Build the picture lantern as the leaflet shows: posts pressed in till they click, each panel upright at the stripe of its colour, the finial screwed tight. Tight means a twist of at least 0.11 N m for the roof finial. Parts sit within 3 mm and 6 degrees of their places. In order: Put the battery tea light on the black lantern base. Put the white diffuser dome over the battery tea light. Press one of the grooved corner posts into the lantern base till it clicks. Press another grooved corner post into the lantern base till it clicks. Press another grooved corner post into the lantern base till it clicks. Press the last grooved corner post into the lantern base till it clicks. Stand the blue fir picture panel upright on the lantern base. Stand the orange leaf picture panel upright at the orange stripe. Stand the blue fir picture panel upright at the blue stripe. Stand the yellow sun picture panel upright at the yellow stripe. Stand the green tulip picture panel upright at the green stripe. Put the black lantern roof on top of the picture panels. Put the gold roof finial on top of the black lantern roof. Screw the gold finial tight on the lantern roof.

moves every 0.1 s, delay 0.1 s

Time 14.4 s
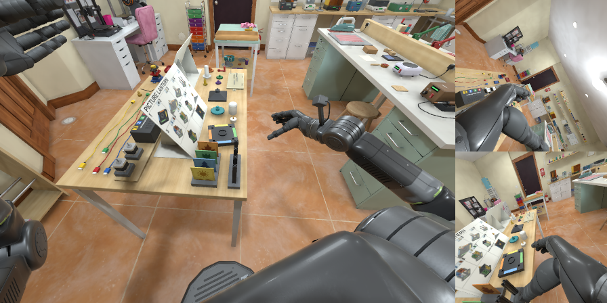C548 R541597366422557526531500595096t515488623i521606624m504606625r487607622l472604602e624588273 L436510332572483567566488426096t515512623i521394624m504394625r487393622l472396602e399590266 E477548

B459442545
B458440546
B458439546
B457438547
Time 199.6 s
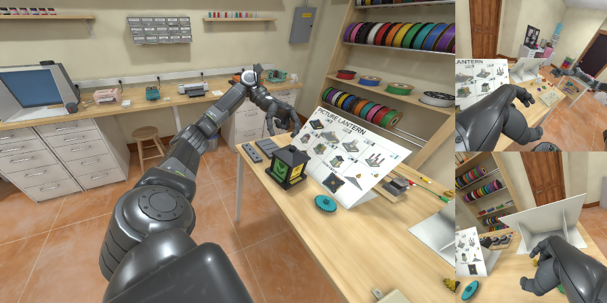C537 R638600258483556581598501520028t515517624i515577626m507543574r490540566l479539560e593593143 L544570364495556418400500506050t515485624i524421626m506420625r490460567l478461560e471576358 E557538

B499494501
B499496501
B498492502
B495486504
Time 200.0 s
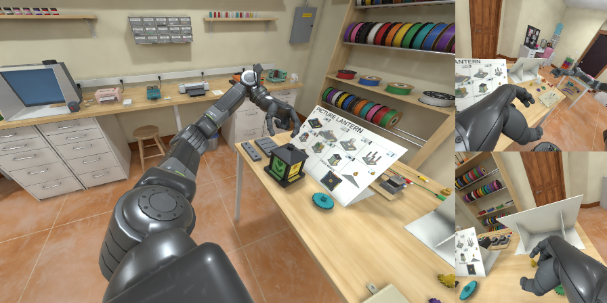C538 R638600258483556581598501520028t515517624i515577626m507543574r490540566l479539560e594593142 L544570363495556417400500506050t515485624i524421626m506420625r490460567l478461560e471576357 E557538

B493479505
B490472506
B488465508
B486460510
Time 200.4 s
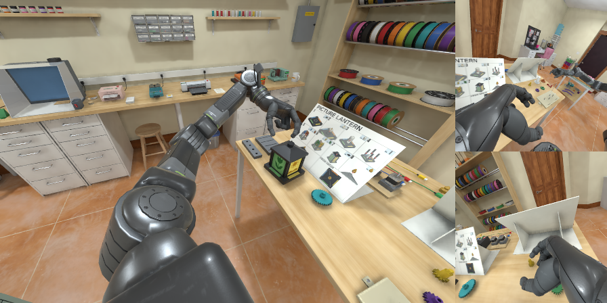C538 R638600257483557581598501520028t515517624i515577626m507543574r490540566l479539560e594593139 L544570363495556417400500506050t515485624i524421626m506420625r490460567l478461560e471576355 E557538

B485455511
B483450512
B482445513
B480440515
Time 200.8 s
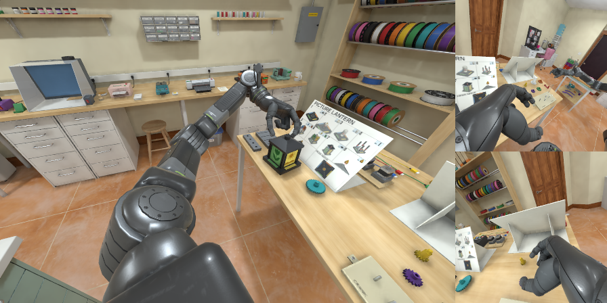C538 R638600258483557581598501520028t515517624i515577626m507543574r490540566l479539560e595593139 L544570363495556417400500506050t515485624i524421626m506420625r490460567l478461560e471576354 E557538

B479436516
B478433516
B477431516
B476429517
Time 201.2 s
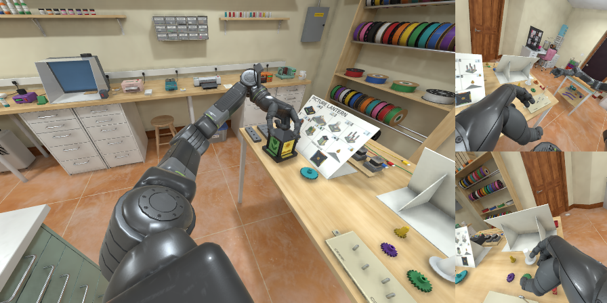C538 R638600258483556581598501520028t515517624i515577626m507543574r490540566l479539560e595593139 L544570363495556417400500506050t515485624i524421626m506420625r490460567l478461560e471576354 E557538

B476428518
B476426518
B476426518
B476427518
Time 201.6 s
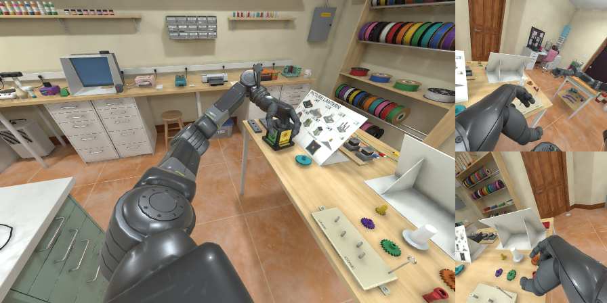C538 R638600258483556581598501520028t515517624i515577626m507543574r490540566l479539560e595593140 L544570363495556417400500506050t515485624i524421626m506420625r490460567l478461560e471576354 E557538

B476426518
B476429517
B477431517
B478434516
